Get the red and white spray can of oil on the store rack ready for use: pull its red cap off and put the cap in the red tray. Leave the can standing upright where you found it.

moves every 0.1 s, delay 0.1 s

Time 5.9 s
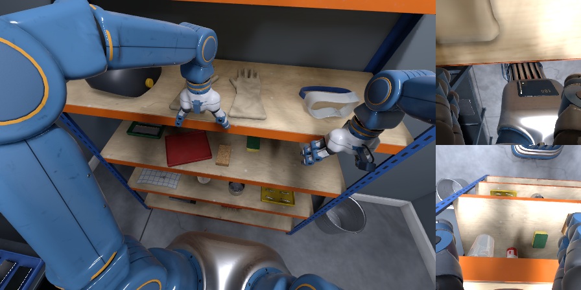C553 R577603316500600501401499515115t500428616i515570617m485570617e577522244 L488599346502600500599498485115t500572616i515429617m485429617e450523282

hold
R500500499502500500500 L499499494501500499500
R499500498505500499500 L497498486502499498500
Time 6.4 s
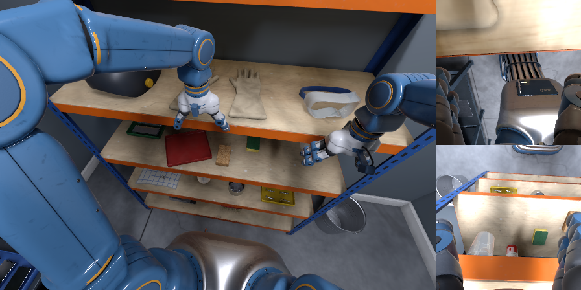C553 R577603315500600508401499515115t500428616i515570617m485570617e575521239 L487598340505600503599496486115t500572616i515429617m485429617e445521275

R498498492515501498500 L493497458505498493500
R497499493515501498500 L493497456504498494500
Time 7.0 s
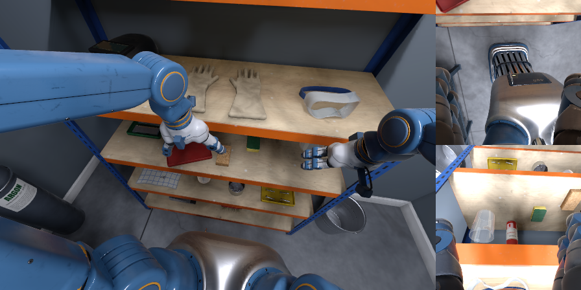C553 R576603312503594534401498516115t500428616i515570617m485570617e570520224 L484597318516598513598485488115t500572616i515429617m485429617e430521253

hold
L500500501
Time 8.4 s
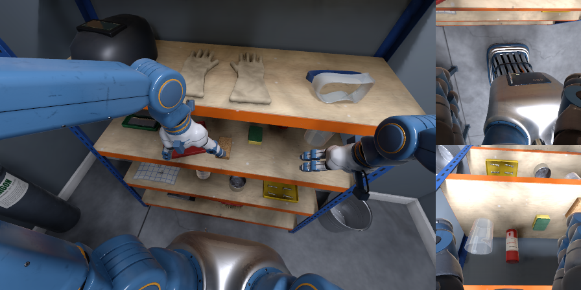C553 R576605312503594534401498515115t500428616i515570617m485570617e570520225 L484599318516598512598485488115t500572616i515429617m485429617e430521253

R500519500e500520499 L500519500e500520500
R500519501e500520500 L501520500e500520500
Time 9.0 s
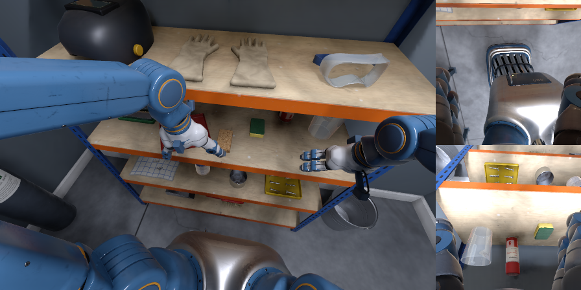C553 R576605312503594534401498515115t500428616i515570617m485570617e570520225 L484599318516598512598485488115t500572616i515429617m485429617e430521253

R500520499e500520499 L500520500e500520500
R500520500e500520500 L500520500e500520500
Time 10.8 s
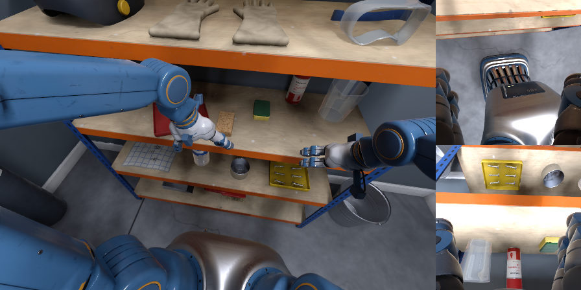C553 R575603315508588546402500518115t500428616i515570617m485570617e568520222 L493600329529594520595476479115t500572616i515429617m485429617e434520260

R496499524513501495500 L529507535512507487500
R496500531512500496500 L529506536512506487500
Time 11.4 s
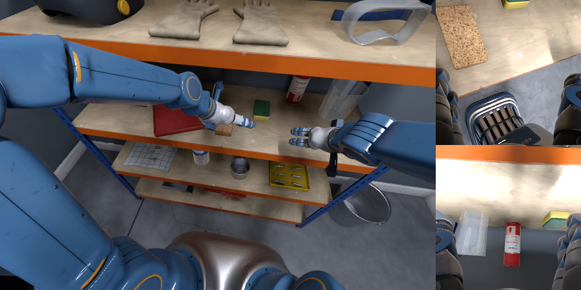C553 R573604336515575565402503519115t500428616i515570617m485570617e574520238 L511603353555574539582461458115t500572616i515429617m485429617e442522278

R500503539505499498500 L525499536514504489500
R501504539505499498500 L525497536514503489500
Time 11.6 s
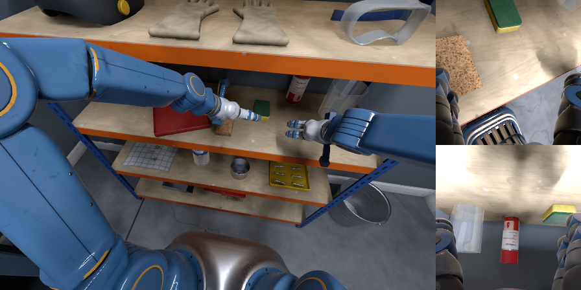C553 R572605345515572567402504518115t500428616i515570617m485570617e579523246 L516604361562565544577460451115t500572616i515429617m485429617e440526286

R501504538506500499500 L527493535515503489500
R501505537506501499500 L529491535516503489500
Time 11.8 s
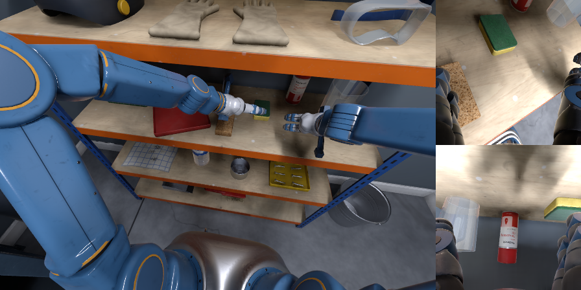C553 R573606354515569570402504518115t500428616i515570617m485570617e583526253 L522603369567555549573460445115t500572616i515429617m485429617e435534296

R500506536505501499500 L530490535516503490500
R501506536506501499500e516521532 L531490535516503491500
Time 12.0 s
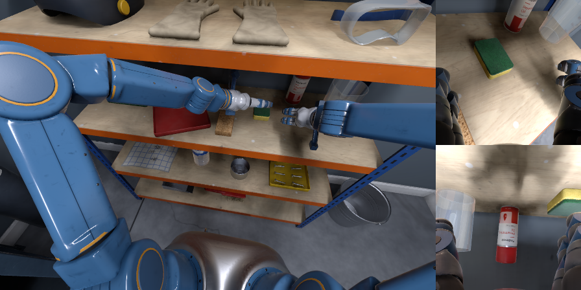C553 R572607362516567573402503519115t500428616i515570617m485570617e586530261 L529601376572545553569462439115t500572616i515429617m485429617e432544305

R503507536506501499500 L534491534517503492500
R504508537507502499500 L536491534517503494500
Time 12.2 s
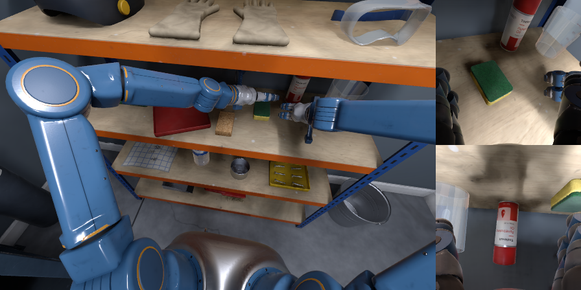C553 R573609370517563575402503520115t500428616i515570617m485570617e589535268 L536599384576534556565466432115t500572616i515429617m485429617e432554314

R503508537508502498500 L538491534517503495500
R504509536508503499500 L541491531517504498500
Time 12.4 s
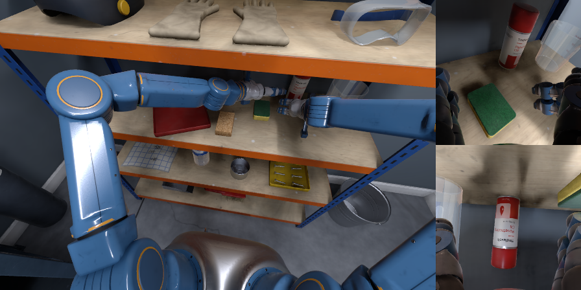C553 R573611378519559579402503522115t500428616i515570617m485570617e591540275 L544597392578524558563473427115t500572616i515429617m485429617e437563321

R505509535509504499500 L542491528516504501500
R505509533509504499500 L540492523515504503500
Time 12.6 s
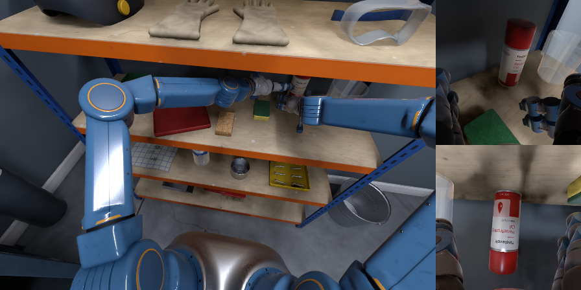C553 R574613386522554582403502525115t500428616i515570617m485570617e592546281 L553596398579518558561482422115t500572616i515429617m485429617e445569326

R505509529509504499500 L536494518513503504500
R503507522508503499500 L528495513510502504500
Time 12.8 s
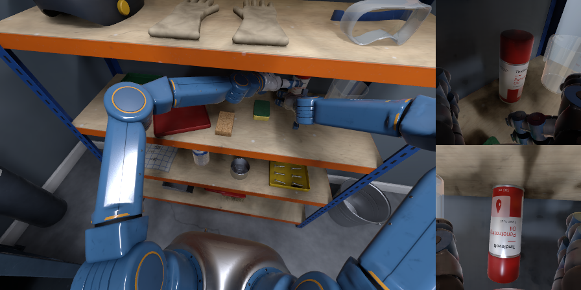C553 R575615393525548584404501528115t500428616i515570617m485570617e592552287 L561595403580516558559492420115t500572616i515429617m485429617e453573328

R502504515506502499500 L520495508507502504500
R501501508 L510496503
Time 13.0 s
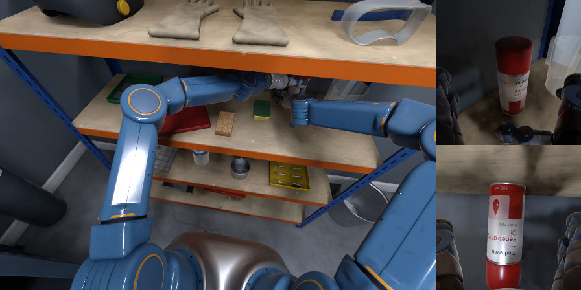C553 R575617397526544586404500529115t500428616i515570617m485570617e592556290 L565594405581515557558498419115t500572616i515429617m485429617e459573328

hold
L500500499501500500500
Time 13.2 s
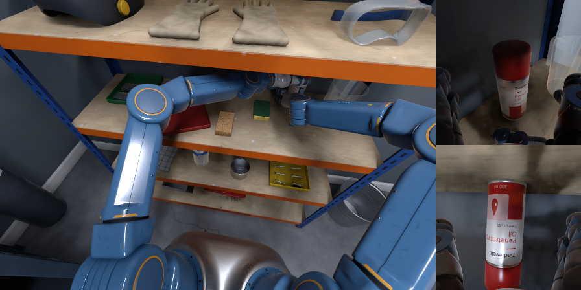C553 R576617398526543586404500529115t500428616i515570617m485570617e592556290 L566593405581515557558499418115t500572616i515429617m485429617e460573328

hold
hold
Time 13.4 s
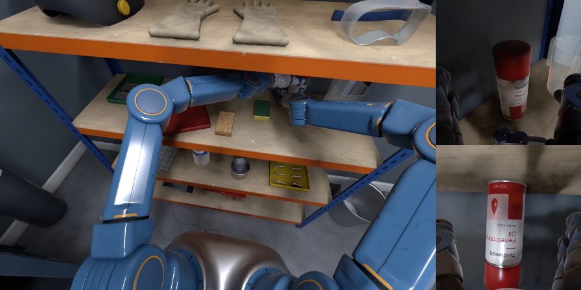C553 R576617398526543586404500529115t500428616i515570617m485570617e592556290 L566594405581515557558500418115t500572616i515429617m485429617e460574329

hold
L500499500
R500499499
hold
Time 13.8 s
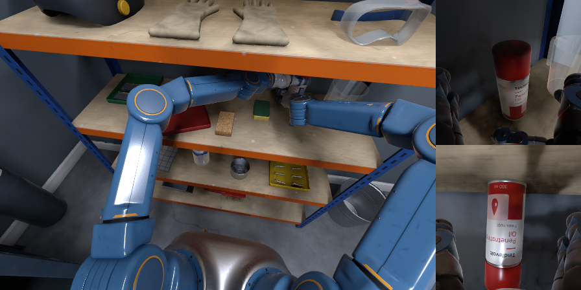C553 R576617398526543586404500529115t500428616i515570617m485570617e592556290 L566594405581515557558500418115t500572616i515429617m485429617e460574329

hold
R504503510t500501500i500497500m500497500 L511501506t500498500i500503500m500503500
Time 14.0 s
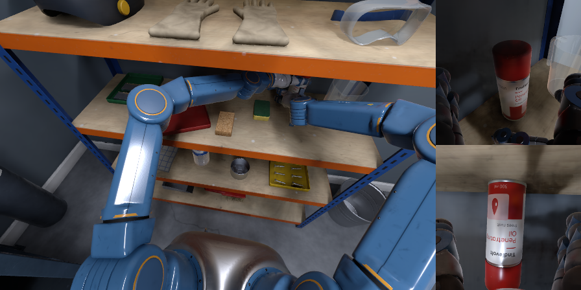C553 R576617398526544586404500529115t500428616i515570617m485570617e592556290 L566594405581515557558500418115t500572616i515429617m485429617e460574329

R509506521t500508500i500492500m500492500 L522502512t500492500i500509500m500509500
R512509527t500512500i500488500m500488500 L527503515t500488500i500512500m500512500
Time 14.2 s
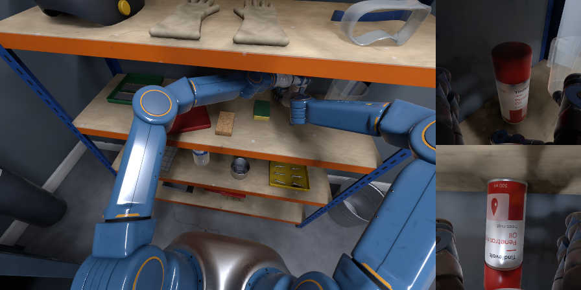C553 R578618402527544586404500529115t500430616i515567618m485567618e592559293 L571594408581515557558500418114t500570616i515433618m485433618e466576329

R510507526t500511500i500489500m500489500 L525502514t500489500i500511500m500511500
R508504522t500510499i500490499m500490499 L521501512t500489499i500510499m500510499
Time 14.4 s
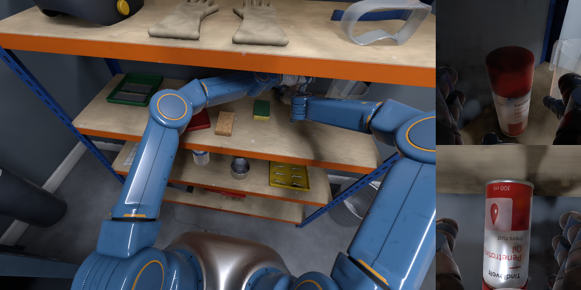C553 R580620408526544586404500529099t500438617i515560618m485560618e590563296 L577595412581515557557500418099t500562616i515440618m485440618e474578329

R507502518t500510499i500490499m500490499 L518501511t500489500i500511500m500511500
R505500512t500511500i500489500m500489500 L512500507t500489500i500511500m500511500
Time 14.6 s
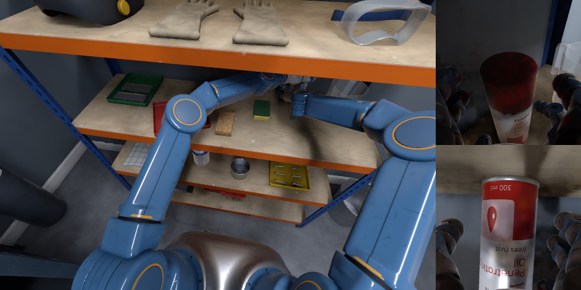C553 R581621412526544586404500529089t500443616i515555617m485555617e589565299 L581595414581515557557500418088t500556616i515445617m485445617e482581328

R502499507t500511500i500488500m500488500 L506499503t500488500i500512500m500512500
Rt500512500i500488500m500488500 L502498501t500489500i500511500m500511500
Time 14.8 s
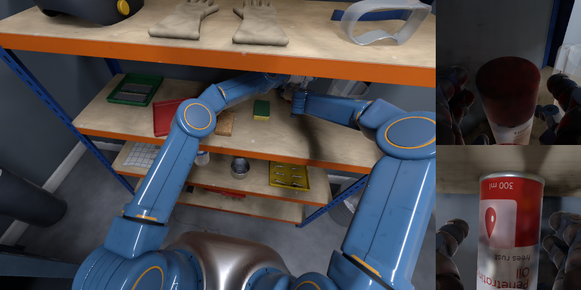C553 R582621414526544586404500529077t500449616i515549617m485549617e588566300 L582595415581515557558500418076t500550616i515452618m485452618e485582327

R500499501t500511500i500488500m500488500 Lt500489500i500511500m500511500
Rt500511500i500489500m500489500 Lt500494500i500505500m500505500
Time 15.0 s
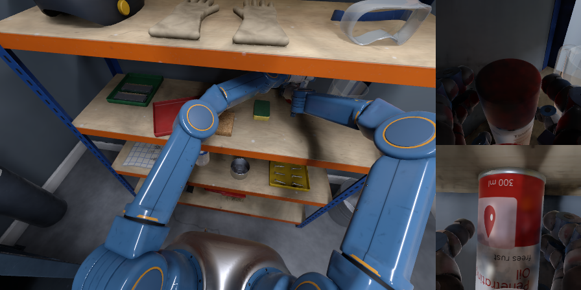C553 R582621415526544586404500529064t500456616i515543617m485542617e588566300 L582595415581515557558500418064t500544616i515457618m485457618e485582327

Rt500503500i500497500m500498500 Lt500495499i500504499m500504499
Rt500510498i500492499m500493499 L500498500t500488497i500509498m500509498
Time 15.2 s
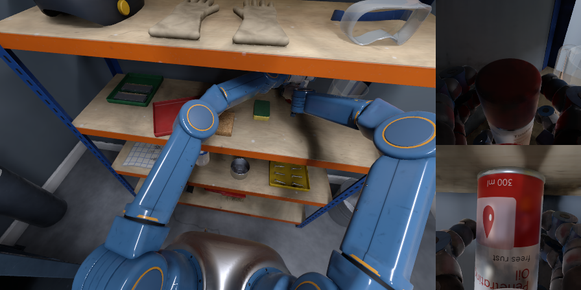C553 R582620415526544586404500529061t500457616i515541618m485540618e588566300 L582595415581515557558500418062t500543616i515459618m485459618e485582327

Rt500517495i500486497m500487497 L500495500t500480494i500516496m500516496
Rt500519494i500484496m500485496 L500491500m500516496
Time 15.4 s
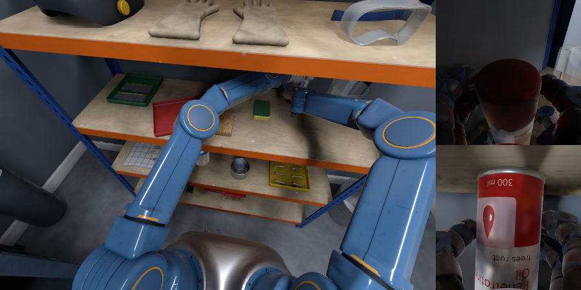C553 R582620415526544586404500529059t500459616i515541618m485540618e588566300 L583595415581515557558500418059t500541616i515459617m484459617e486582327

Rt500521493i500481495m500482495 L500487501t500479494i501518496m501518496
Ri500480495 L499484501502500497500t500480494
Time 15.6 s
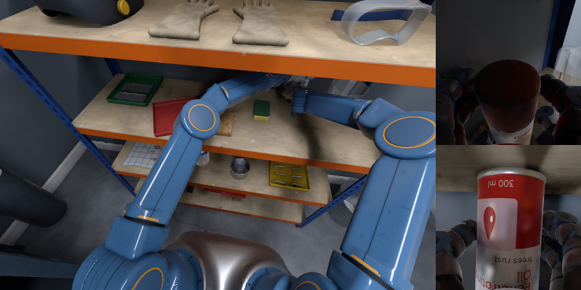C553 R582621414526544586404500529058t500459615i515541618m485540617e588566300 L583592416581514557558500418059t500541615i515459617m484460617e487581326

L500488499503500495500
L500489499504500494500
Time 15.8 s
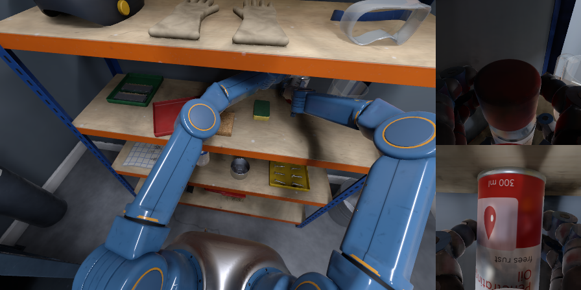C553 R582621415526544586404500529058t500460615i515541618m485540617e588566300 L583589416581510557558499418058t500541615i515460617m485460617e485582327

L500488499505500494500
L499493500503500496500
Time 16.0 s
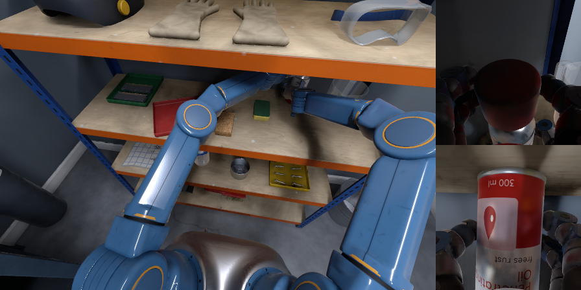C553 R582621415526544586404500529058t500460615i515541618m485540617e588566300 L583587416582505558558500418058t500541615i516460617m485460617e484584328

L499498500501500498500
L500499499
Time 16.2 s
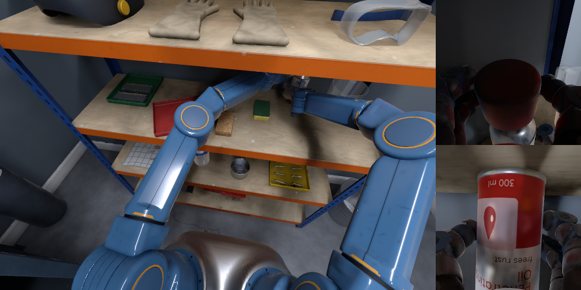C553 R582621415526544586404500529058t500460615i515541618m485540617e588566300 L582586416582503558558500418058t500541615i516460617m485460617e483585328

hold
hold
hold
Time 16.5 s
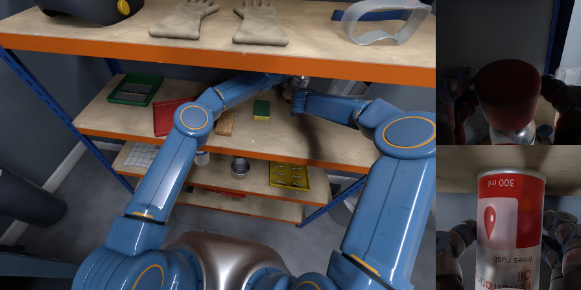C553 R582621415526544586404500529058t500460615i515541618m485540617e588566300 L583586416582503558558500418058t500541615i516460617m485460617e483585328

hold
L500499499
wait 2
Rt500510498i500490498m500491498 L491499498
Rt500499500i500499500m500499500 L481499496
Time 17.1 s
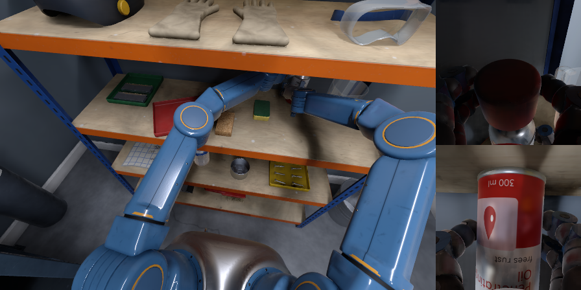C553 R582621415526544586404500529058t500460615i515541618m485540617e588566300 L582586415582503557558500418058t500541615i516460617m485460617e481585329

Ri500501500m500501500 L469501495
Rt500499500i500502500m500502500 L462504494500499499500
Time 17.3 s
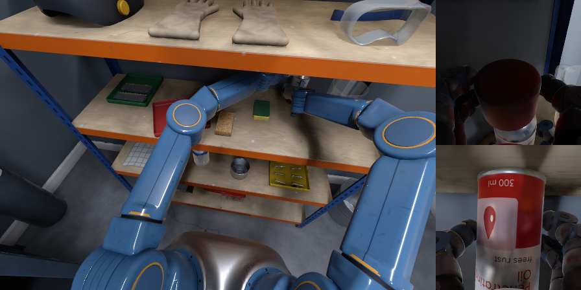C553 R582621415526544586404500529061t500458616i515542618m484540617e588566300 L577586414582503558558500418058t500541615i516460617m485460617e472584330

Rt500499500i500502500m500502500 L455506493
Rt500498500i500503500m500503500 L451508492500499500500
